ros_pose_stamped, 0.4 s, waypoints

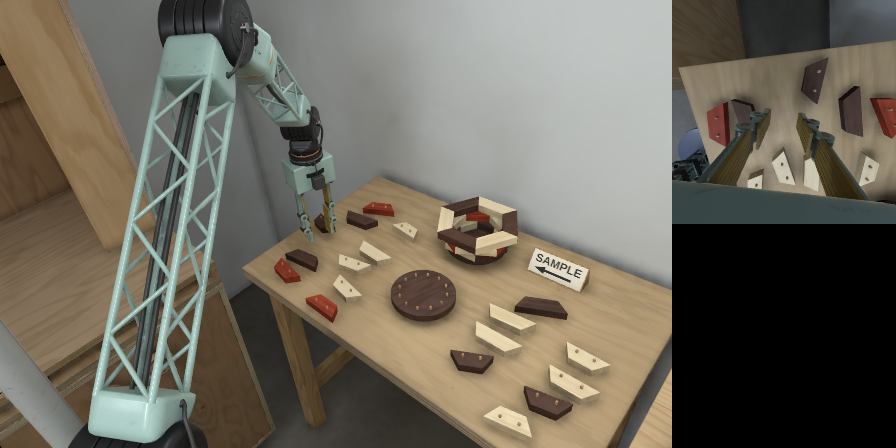R 743 453 66, 0 0 -100, 97 -26 0, 53. Base. Camera 44 -459 927, 52 62 -60, 70 -71 -13
pose: {position: {x: 0.7426, y: 0.4530, z: 0.0656}, orientation: {x: -0.792, y: -0.610, z: 0.003, w: 0.001}}
gripper: {position: 0.0527}
base: {forward: 0.0000, left: 0.0000, turn_left: 0.000}

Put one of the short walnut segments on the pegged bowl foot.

pose: {position: {x: 0.7902, y: 0.4996, z: 0.0705}, orientation: {x: -0.797, y: -0.604, z: -0.002, w: -0.001}}
